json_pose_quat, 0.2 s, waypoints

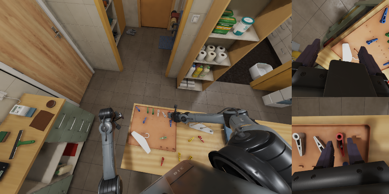R 300 -377 56, 34 -18 -92, -48 -88 0, 33. L 453 96 266, 0 0 -100, 0 -100 0, 94. Base. Camera 211 -30 1041, 35 -21 -91, -51 -86 0
{"right": {"position": [0.300, -0.377, 0.056], "rotation": [0.048, 0.950, -0.245, 0.190], "gripper": 0.033}, "left": {"position": [0.453, 0.096, 0.266], "rotation": [0.000, -1.000, 0.000, 0.000], "gripper": 0.094}, "base": [0.000, 0.000, 0.000]}

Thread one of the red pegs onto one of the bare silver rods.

{"right": {"position": [0.307, -0.380, 0.038], "rotation": [0.047, 0.952, -0.237, 0.190]}, "left": {"position": [0.453, 0.096, 0.267]}}
